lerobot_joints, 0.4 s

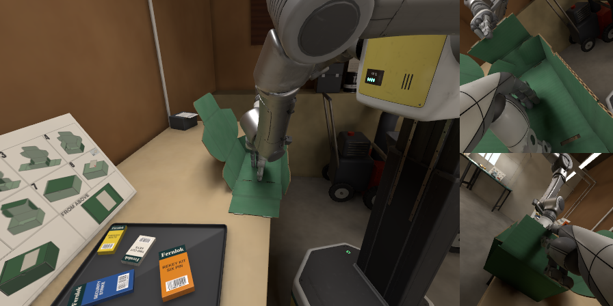R joints -24 71 -9 113 -48 45 87, 360 -322 936, 16 39 -91, 34 84 42, 0, tips 30 105 101, 28 154 106, 6 37 82, -11 34 77. L joints 94 21 -127 104 16 1 61, 431 -122 868, 1 -1 -100, 29 96 -1, 68, tips 12 -9 134, 25 -93 135, 6 -93 135, -11 -93 132. Torso joints 787. Camera 636 527 1263, -14 -89 -43, -98 17 -4
{"right_j1.pos": -23.8, "right_j2.pos": 71.1, "right_j3.pos": -8.8, "right_j4.pos": 113.1, "right_j5.pos": -48.0, "right_j6.pos": 44.5, "right_j7.pos": 86.9, "right_grip.pos": 0, "right_thumb_x.pos": 30.5, "right_thumb_y.pos": 104.7, "right_thumb_z.pos": 100.7, "right_index_x.pos": 28.3, "right_index_y.pos": 153.8, "right_index_z.pos": 106.3, "right_middle_x.pos": 5.6, "right_middle_y.pos": 37.1, "right_middle_z.pos": 82.3, "right_ring_x.pos": -10.7, "right_ring_y.pos": 33.8, "right_ring_z.pos": 76.7, "left_j1.pos": 94.0, "left_j2.pos": 20.8, "left_j3.pos": -126.6, "left_j4.pos": 103.7, "left_j5.pos": 16.3, "left_j6.pos": 1.1, "left_j7.pos": 61.0, "left_grip.pos": 65, "left_thumb_x.pos": 11.8, "left_thumb_y.pos": -8.9, "left_thumb_z.pos": 133.7, "left_index_x.pos": 24.9, "left_index_y.pos": -93.1, "left_index_z.pos": 135.0, "left_middle_x.pos": 6.5, "left_middle_y.pos": -92.9, "left_middle_z.pos": 135.2, "left_ring_x.pos": -11.1, "left_ring_y.pos": -93.5, "left_ring_z.pos": 131.6, "t1.pos": 786.8}

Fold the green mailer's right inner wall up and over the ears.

{"right_j1.pos": -19.6, "right_j2.pos": 79.3, "right_j3.pos": -13.7, "right_j4.pos": 116.3, "right_j5.pos": -53.7, "right_j6.pos": 38.8, "right_j7.pos": 96.7, "right_grip.pos": 0, "right_thumb_x.pos": 30.8, "right_thumb_y.pos": 105.0, "right_thumb_z.pos": 100.7, "right_index_x.pos": 29.5, "right_index_y.pos": 152.0, "right_index_z.pos": 108.6, "right_middle_x.pos": 5.6, "right_middle_y.pos": 37.2, "right_middle_z.pos": 82.3, "right_ring_x.pos": -10.8, "right_ring_y.pos": 34.1, "right_ring_z.pos": 77.4, "left_j1.pos": 93.5, "left_j2.pos": 20.0, "left_j3.pos": -127.2, "left_j4.pos": 102.7, "left_j5.pos": 16.6, "left_j6.pos": 1.4, "left_j7.pos": 61.0, "left_grip.pos": 62, "left_thumb_x.pos": 12.8, "left_thumb_y.pos": -12.9, "left_thumb_z.pos": 134.7, "left_index_x.pos": 24.8, "left_index_y.pos": -93.1, "left_index_z.pos": 134.9, "left_middle_x.pos": 6.4, "left_middle_y.pos": -94.1, "left_middle_z.pos": 137.1, "left_ring_x.pos": -11.1, "left_ring_y.pos": -93.8, "left_ring_z.pos": 131.6, "t1.pos": 786.1}
